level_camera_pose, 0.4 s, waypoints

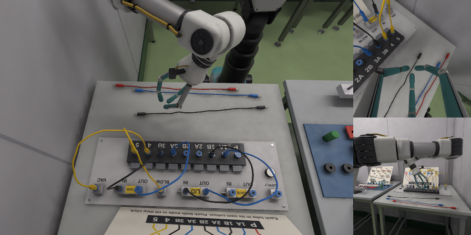R -44 549 320, -49 86 -10, -12 5 99, 17, tips 0 -15 200, 13 8 200, -13 7 200. Base. Camera 654, -1 90 43, 100 1 0
R489637330451586490488505599017t500500500i500500500m500500500 B500500500

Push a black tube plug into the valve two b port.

R481643331438578495471482594016t500501500i500499500
